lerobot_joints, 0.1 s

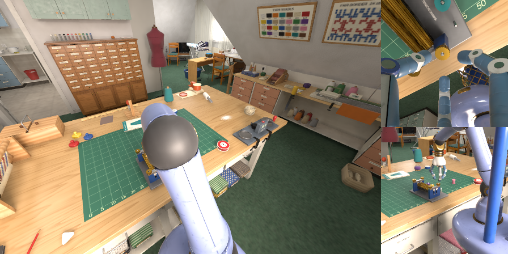R joints -26 18 -34 104 11 61 139, 484 -15 144, 0 0 -100, -87 -49 0, 42, tips 0 -29 147, 25 15 146, -26 15 147. Torso joints 530. Camera 14 106 689, 68 -42 -60, -52 -85 0
{"j1.pos": -26.0, "j2.pos": 17.9, "j3.pos": -33.7, "j4.pos": 104.5, "j5.pos": 11.3, "j6.pos": 60.7, "j7.pos": 138.7, "grip.pos": 30, "thumb_x.pos": 0.0, "thumb_y.pos": -29.1, "thumb_z.pos": 147.1, "index_x.pos": 24.9, "index_y.pos": 14.7, "index_z.pos": 146.4, "middle_x.pos": -25.5, "middle_y.pos": 14.6, "middle_z.pos": 147.0, "t1.pos": 530.0}

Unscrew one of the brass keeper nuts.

{"j1.pos": -25.8, "j2.pos": 18.5, "j3.pos": -33.4, "j4.pos": 105.0, "j5.pos": 11.7, "j6.pos": 59.7, "j7.pos": 138.4, "grip.pos": 30, "thumb_x.pos": 0.0, "thumb_y.pos": -29.1, "thumb_z.pos": 147.1, "index_x.pos": 24.7, "index_y.pos": 14.8, "index_z.pos": 146.3, "middle_x.pos": -24.8, "middle_y.pos": 14.0, "middle_z.pos": 147.0, "t1.pos": 530.0}
